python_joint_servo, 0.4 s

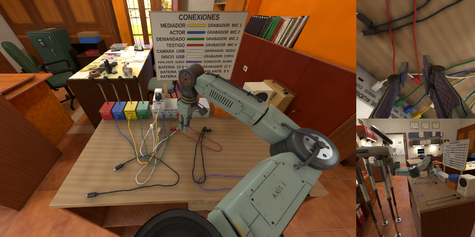R joints 62 96 -73 111 102 -100 0, 675 -35 80, 4 4 -100, -78 62 -1, 26. Torso joints 616. Base. Head 0 41. Camera 240 0 503, 75 0 -66, 0 -100 0
arm.servo_j([1.082, 1.681, -1.272, 1.945, 1.782, -1.746, 0.007])
arm.gripper.move(0.026)
torso.move(0.616)
base.move(0.000, 0.000, 0.000)
head.move(0.001, 0.719)

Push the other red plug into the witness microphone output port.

arm.servo_j([1.106, 1.701, -1.293, 1.965, 1.804, -1.718, -0.060])
torso.move(0.619)
